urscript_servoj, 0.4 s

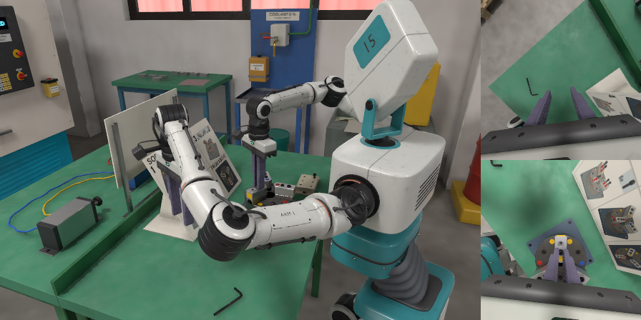R joints 120 -7 -100 73 123 -87 4, 401 107 138, 0 0 -100, 95 -30 0, 11. L joints 136 74 -107 96 106 -115 -75, 379 440 198, 0 0 -100, 99 -16 0, 50. Torso joints 278. Base. Camera -234 885 697, 61 -67 -42, -74 -67 -2
servoj([2.0963, -0.1303, -1.7444, 1.2664, 2.1443, -1.5156, 0.0646]) # right
rq_move(234) # right
servoj([2.3760, 1.2898, -1.8748, 1.6842, 1.8519, -2.0128, -1.3068]) # left
rq_move(156) # left
set_torso([0.278])
set_base([0.000, 0.000, 0.0000])

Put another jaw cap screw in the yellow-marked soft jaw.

servoj([2.1904, -0.1502, -1.8656, 1.2673, 2.2810, -1.4343, 0.8691]) # right
rq_move(255) # right
servoj([2.3765, 1.2884, -1.8742, 1.6822, 1.8524, -2.0136, -1.3074]) # left
set_base([0.000, 0.000, 0.0002])
